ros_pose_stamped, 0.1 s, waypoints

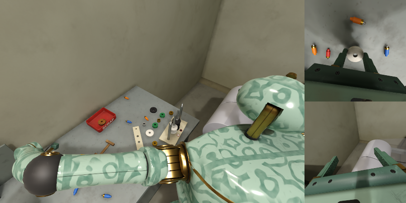R 520 -341 1008, 92 -20 -34, -21 -98 2, 110. L 206 728 849, 0 1 -100, -60 -80 -1, 48. Base. Camera -115 312 1594, 72 -8 -69, -11 -99 1
right_pose: {position: {x: 0.5200, y: -0.3412, z: 1.0078}, orientation: {x: 0.815, y: -0.078, z: 0.569, w: 0.070}}
right_gripper: {position: 0.1100}
left_pose: {position: {x: 0.2056, y: 0.7278, z: 0.8491}, orientation: {x: -0.949, y: 0.316, z: 0.004, w: 0.006}}
left_gripper: {position: 0.0478}
base: {forward: 0.0000, left: 0.0000, turn_left: 0.000}

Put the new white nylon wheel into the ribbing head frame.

right_pose: {position: {x: 0.5204, y: -0.3413, z: 1.0080}, orientation: {x: 0.811, y: -0.079, z: 0.575, w: 0.069}}
left_pose: {position: {x: 0.2382, y: 0.6367, z: 0.8937}, orientation: {x: -0.948, y: 0.317, z: 0.004, w: -0.004}}
left_gripper: {position: 0.0378}
base: {forward: 0.0001, left: 0.0001, turn_left: 0.000}
